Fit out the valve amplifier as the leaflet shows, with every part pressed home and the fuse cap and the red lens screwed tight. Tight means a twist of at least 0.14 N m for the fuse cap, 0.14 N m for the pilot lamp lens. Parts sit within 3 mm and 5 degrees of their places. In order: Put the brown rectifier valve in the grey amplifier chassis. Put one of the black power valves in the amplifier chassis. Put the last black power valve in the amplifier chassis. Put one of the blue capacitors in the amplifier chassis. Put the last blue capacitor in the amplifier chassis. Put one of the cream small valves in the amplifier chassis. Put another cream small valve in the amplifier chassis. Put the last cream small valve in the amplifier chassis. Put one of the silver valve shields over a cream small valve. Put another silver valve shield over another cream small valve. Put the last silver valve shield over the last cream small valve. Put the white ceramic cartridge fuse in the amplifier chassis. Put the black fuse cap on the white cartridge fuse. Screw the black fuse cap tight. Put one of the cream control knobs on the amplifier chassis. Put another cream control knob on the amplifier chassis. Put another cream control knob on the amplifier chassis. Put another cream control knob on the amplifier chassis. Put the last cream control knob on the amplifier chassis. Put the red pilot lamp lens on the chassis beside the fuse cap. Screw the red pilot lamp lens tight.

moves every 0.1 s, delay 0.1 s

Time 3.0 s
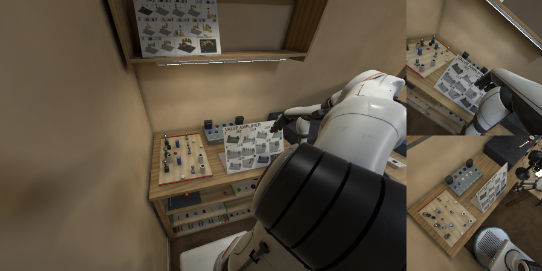C537 R592596363500600500474500596136t521485675i530648677m506649678r482650673l460647646e529537265

hold
R502501501500501500500
R505503502500502500500
R511507505501504501500
R518511509502506502500
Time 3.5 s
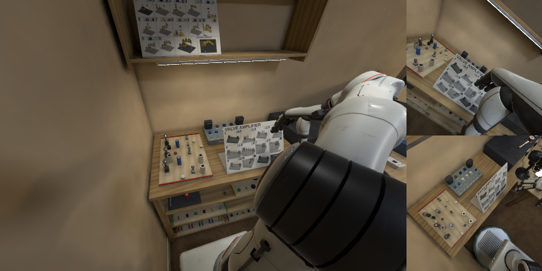C538 R591596366500600500474500597136t521485675i530648677m506649678r482650673l460647646e529537267

R524516512502508503500
R528520515502510503500
R530522516503512503500
R532522515503512503500
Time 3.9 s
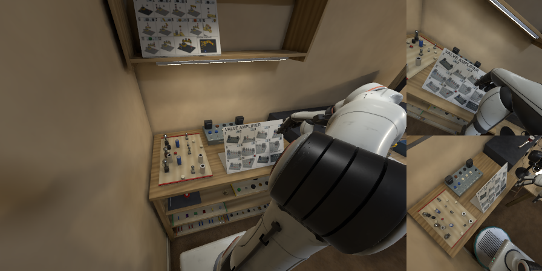C537 R603604369496600503487497599136t521485675i530648677m506649678r482650673l460647646e536538271

R533522515503512502500
R533522516503512502500
R532522516504512502500
R532522515504512502500
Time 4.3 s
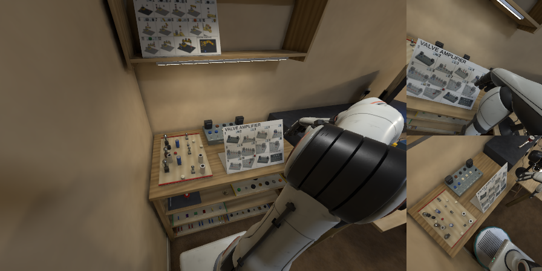C537 R617614376491599507505494600136t521485675i530648677m506649678r482650673l460647646e546540277

R532522516503512502500
R531522516503512502500
R529522516503511501500
R528523515503511501500
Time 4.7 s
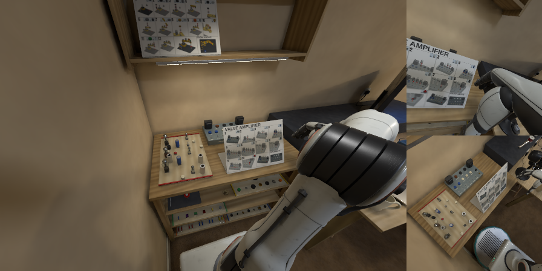C537 R633625384487598513525491596136t521485675i530649677m506649678r482650673l460647646e555543284

R523525516503509501500
R516528518503507501500
R507530520502505500500
R500532520
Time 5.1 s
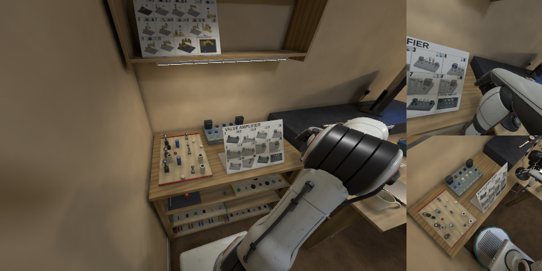C537 R642636392486597517536489593136t521485675i530649677m506649678r482650673l460647646e564548290

R495531519
R494528517501501499500
R495520512
R496512508
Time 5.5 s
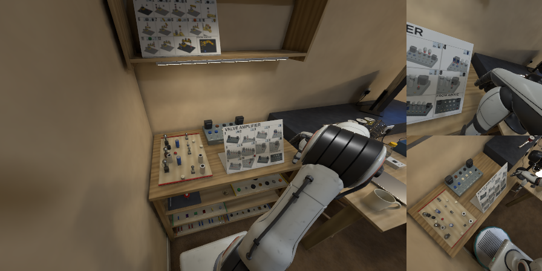C537 R641649400486597517538489592136t521485675i530649677m506649678r482650673l460647646e568552296

R497506504
hold
hold
R499498500
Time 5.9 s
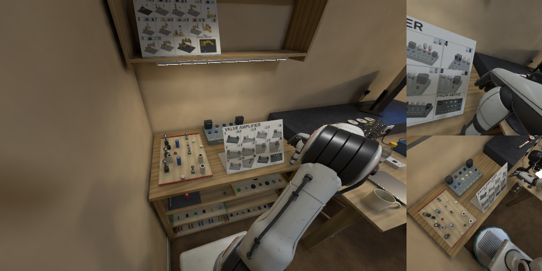C537 R640652402487597518538488592136t521485675i530649677m506649678r482650673l460647646e569553298

hold
hold
R498498499
hold
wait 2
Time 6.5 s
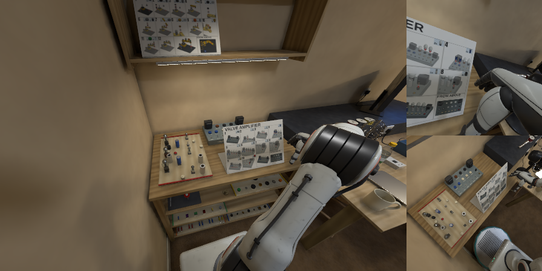C537 R640652402487597518538488592136t521485675i530649677m506649678r482650673l460647646e568553297

hold
Ri501500500r500497501
Ri502500500m501500500r500465500l501486506
Ri503500500m502500500r501423476l505444506
Rm503500500r503418439l510413476
Rr504449424l508429440
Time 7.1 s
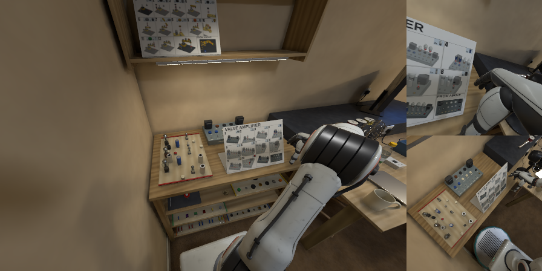C537 R640652402487597518538488592136t521484675i532648677m507649678r482608670l462625654e569553297

Ri501500500r502485449l504467438
Rl501497464
Rr500501496l501501492
R499498499t500503501i500494501m500497500r500500498l501501495
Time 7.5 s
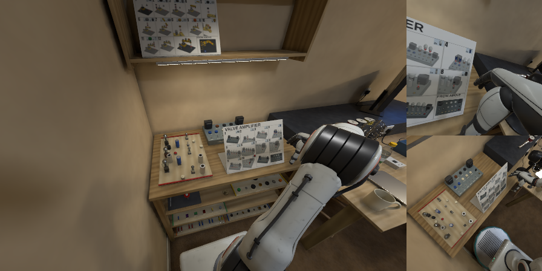C537 R640652402487597518538488592136t521484675i534648677m509649678r486557595l469555588e568553297

R499494498t500509501i500488501m500491500
R499488496t500511501i500486500m500488500
R498479493t500512500i500489500m500488500
R498471489t500511500i500489500m500488500
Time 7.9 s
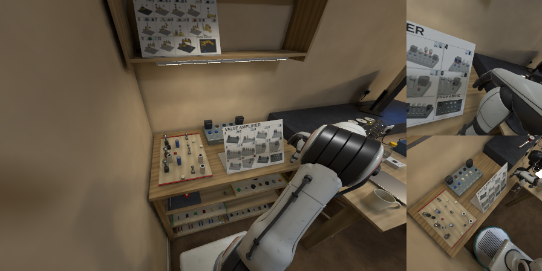C537 R640650401487597518538488592124t522493677i533636678m509641678r486557594l470555585e568552296

R497463486t500512500i500487500m500488500
R496459485t500513500i500488500m500488500
R493459485500499500500t500512500i500488500m500488500
R489462486499498500500t500511500i500495500m500488500
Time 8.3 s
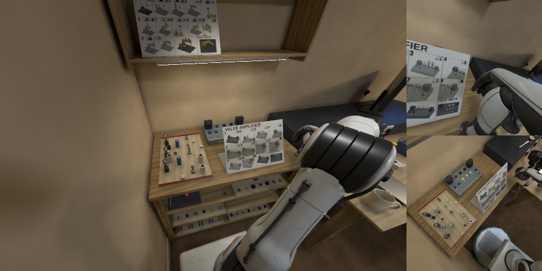C537 R638633395487597519538487592090t522510677i533619678m509623678r486557594l470555585e562547291

R482467488498497499500t500509500i500495500m500495500
R475472491498495499500t500503500m500495500
R466479494498493499500t500503500
R461484496498491498500t500504500i500497500m500496500r500500499l500500499
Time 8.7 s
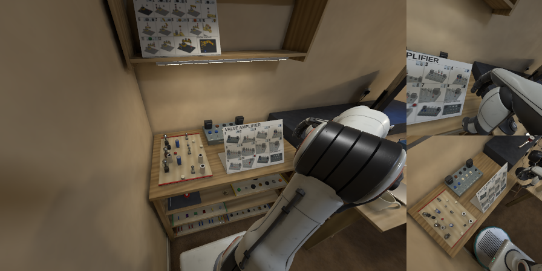C537 R630620391488598517533488594073t522519677i533613678m509614678r486557594l470555585e554543285

R457486497498491498500t500501500i500499500m500499500r500500501l501500500
R457486497498491498500t500504500i500497500m500497500r500500499
R455486497497490498500t500499500i500501500m501500500r500500501l500500501
R455487497497490498500
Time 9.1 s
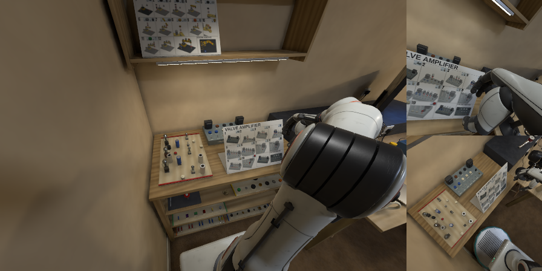C537 R612614389491599513520489597067t522522677i533610678m509611678r486557593l470555584e544540279

R456487497498491498500m500501500
R456487497498491499500
R457487497498491499500
R457487497497491498500
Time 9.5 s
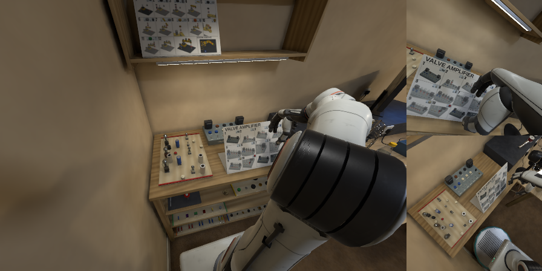C537 R594608388493599509506491599070t521521677i533612678m509612678r486557594l469555585e536538272

R457487497497491498500
R456486497498490499500
R456486497498490499500
R456486498498491498500
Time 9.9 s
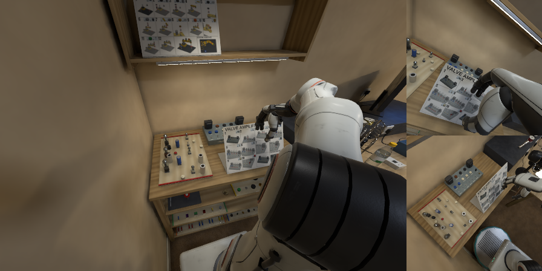C538 R575603389496600505494494600070t521521677i533612678m509612678r486557594l469555585e529537267

R456486498498491498500
R458487497498491499500
R464488497498492499500
R469490498498493499500
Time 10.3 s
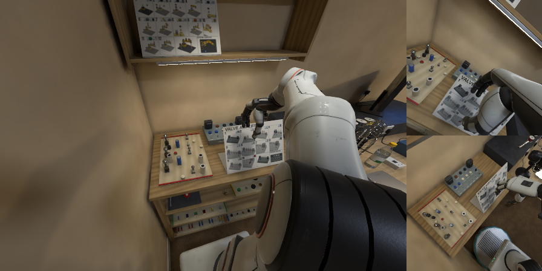C538 R555596387499600502479498598070t521521677i533612678m509612678r486557594l469555585e526537262

R478493499499495500500
R487496499
R495498499500499501500
hold
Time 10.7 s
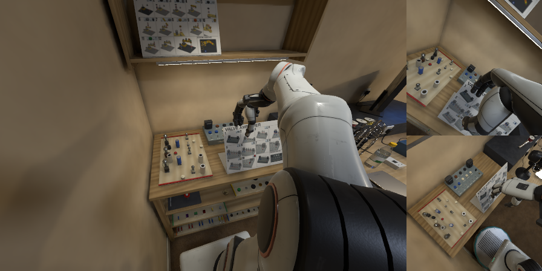C538 R547594387501600500473500596070t521521677i533612678m509612678r486557594l469555585e526537260

hold
hold
hold
hold
R501501500
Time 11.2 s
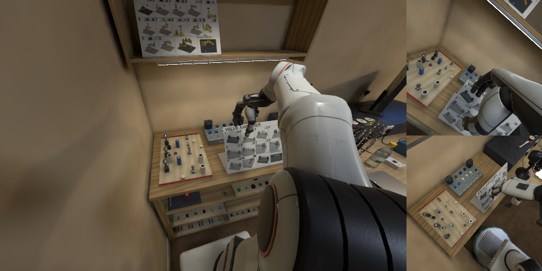C538 R546594387500600500473500596070t521521677i533612678m509612678r486557594l469555585e526537260

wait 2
R500499499
hold
B501499500
B504492500
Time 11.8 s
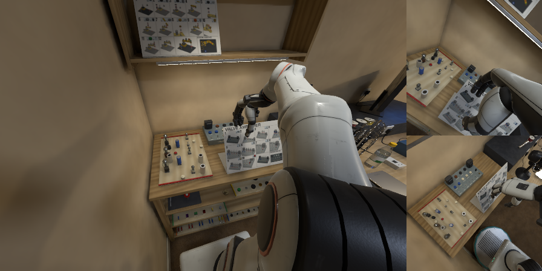C538 R547594387500600500473500596070t521521677i533612678m509612678r486557594l469555585e526537260

B510481500
B517468500
B523458500
B527451500
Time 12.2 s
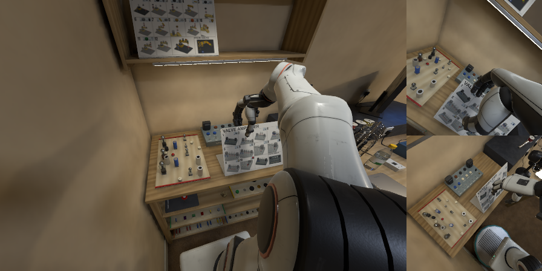C537 R548590387501600501474499596070t521521677i533612678m509612678r486557594l469555585e527533261

B529449500
B528449500
B525453500
B522460501
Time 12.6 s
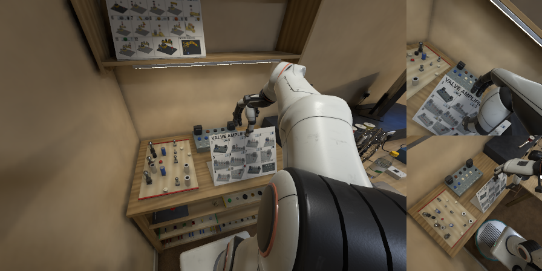C537 R551594391500600500472500596070t521521677i533612678m509612678r486557594l469555585e530537263

B516471501
B509484500
hold
hold
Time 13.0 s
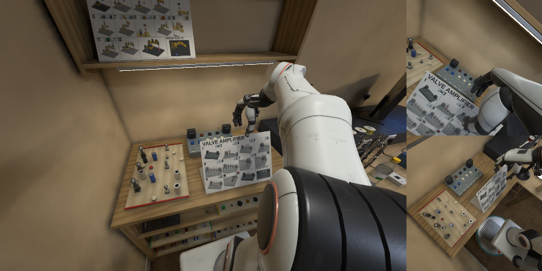C538 R545593386500600500473500596070t521521677i533612678m509612678r486557594l469555585e523536259

hold
hold
hold
hold
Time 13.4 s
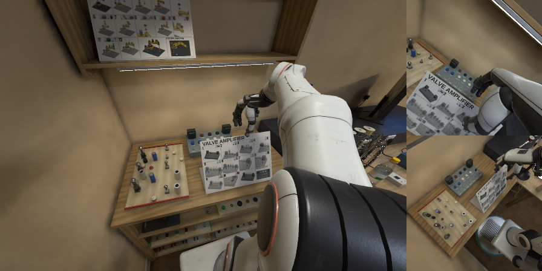C538 R547594386500600500473500596070t521521677i533612678m509612678r486557594l469555585e526537259

R499500504
R498501510
R497503520
R495503528
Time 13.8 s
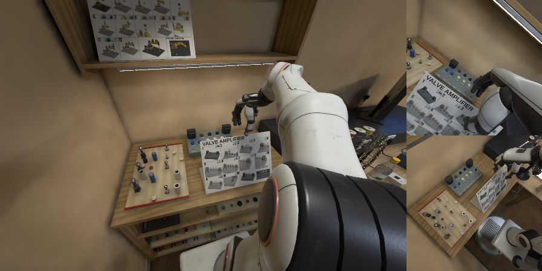C538 R546594388500600500473500596070t521521677i533612678m509612678r486557594l469555585e527537261

R493505536
R493505540
R493506542
R493505543
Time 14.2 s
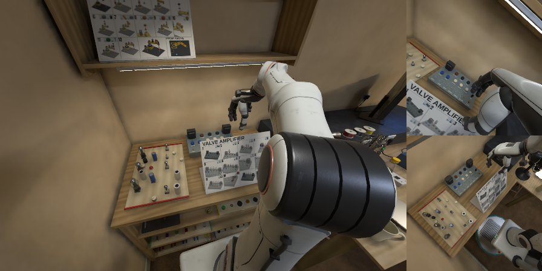C538 R544597405500600499473501596070t521521677i533612678m509612678r486557594l469555585e531537274

R492507542
R493510540502501500500
R494517535
R495523530
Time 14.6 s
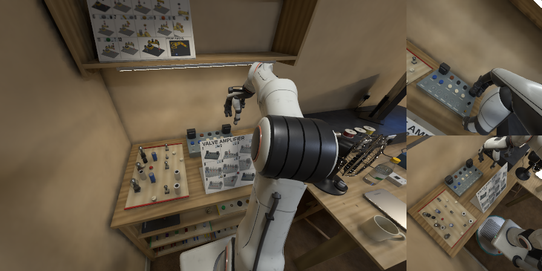C538 R538599423500600499474501596070t521521677i533612678m509612678r486557594l469555585e531539291

R494530524
R494536520
R495539517
R496540515
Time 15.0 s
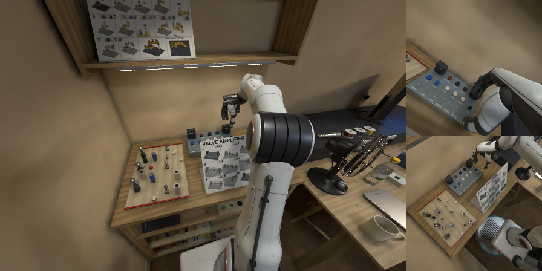C538 R536614434500600499474501596070t521521677i533612678m509612678r486557594l469555585e532543301

R496541514
R496541513
R496542513
R497541512
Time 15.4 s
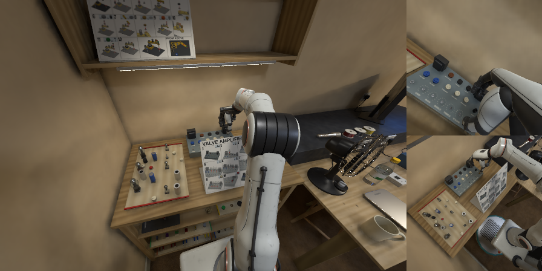C538 R534632440500600500474501596070t521521677i533612678m509612678r486557594l469555585e533547309

R497538511
R497531509
R498522506
R499513503
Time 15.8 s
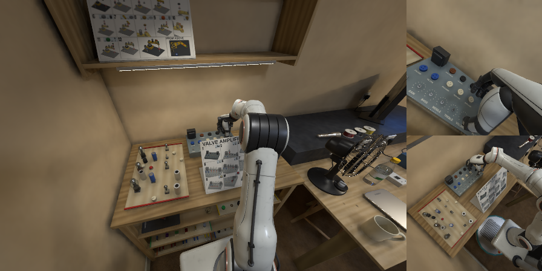C538 R533647445500600500474500597070t521521677i533612678m509612678r486557594l469555585e533551317

R500504500
hold
hold
hold
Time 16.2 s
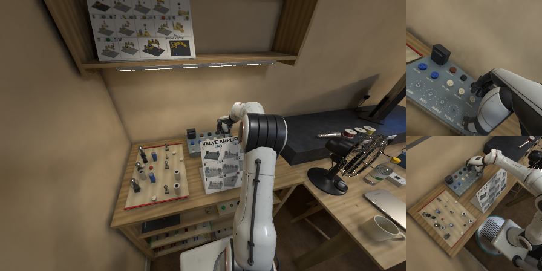C538 R533649446500600500474500597070t521521677i533612678m509612678r486557594l469555585e533552318

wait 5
R496496497t500505500i500495500m500495500
R491493495
R482489493t500505500i500495500m500495500
R475486491t500504500i500495500m500495500
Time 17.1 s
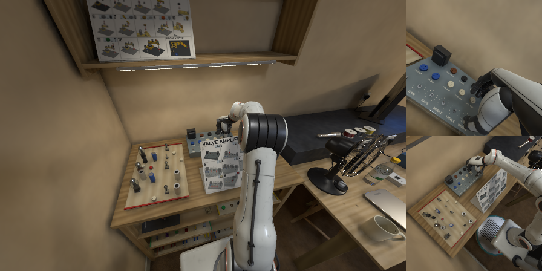C538 R531648445500600501474499597063t522524677i533608678m509608678r486557594l469555585e533552317

R467486488t500504500i500495500m500495500
R462488485t500504500m500497500
R460492483t500502500l501500499
R459496482t500507499i500496499m500496499r500501497l501501497
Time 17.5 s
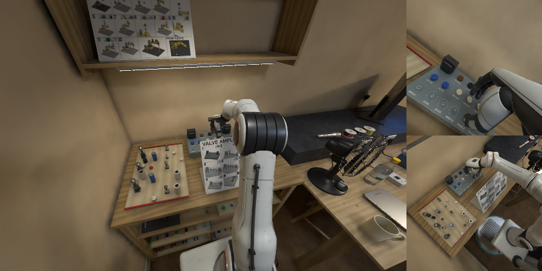C538 R520644441500600501474499597053t522528677i533603678m509603678r486557594l469555585e528548311

R458500482t500501500i500499500m500499500r500500499l501500500
R457501482i500501500m500501500r500500501
R457500482
R458500482i500501500m500501500
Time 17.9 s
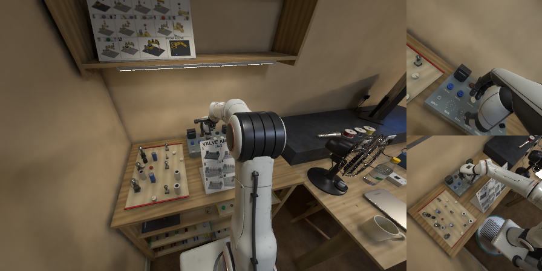C538 R501643432501600501474499597048t522532676i533601678m509601678r486557593l470555584e524544304

R459500482
R459501482
R459500482
R459501482
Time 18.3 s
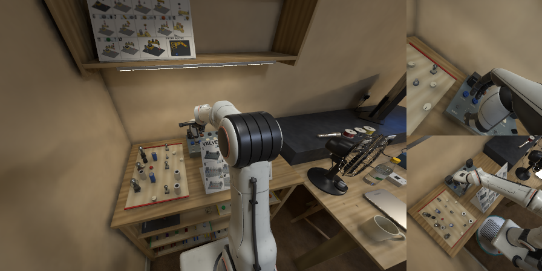C538 R482643425501600501474499597050t522531677i533602678m509602678r486557594l470555585e519543300

R458501482
R458501483
R462500484
R468500486
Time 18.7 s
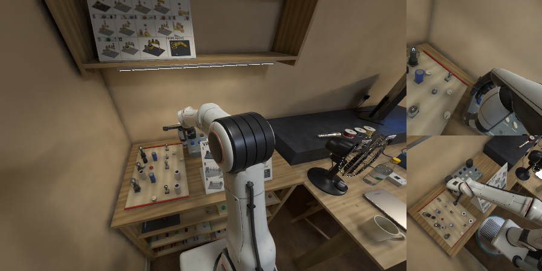C538 R464644418501600501474499597050t522531677i533602678m509602678r486557594l470555585e515542298

R479499490
R488499493
R495499496
hold
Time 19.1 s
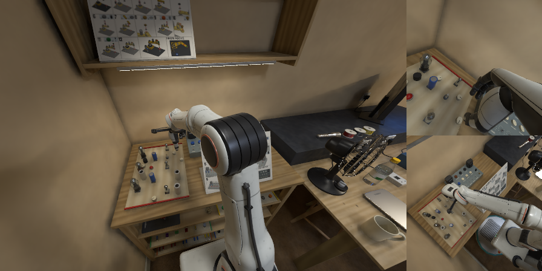C538 R454644414501600501474499597050t522531677i533602678m509602678r486557594l470555585e512543297

hold
hold
hold
hold
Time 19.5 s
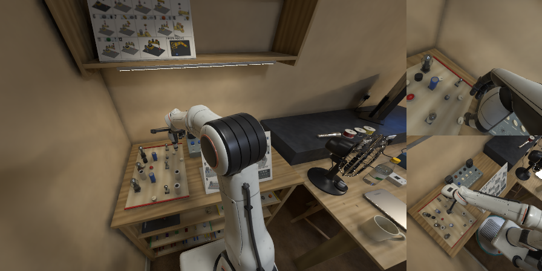C538 R453644413500600501474500597050t522531677i533602678m509602678r486557594l470555585e512543297

R502499500
hold
R502499499
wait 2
R497498498t500503500i500498500m500498500
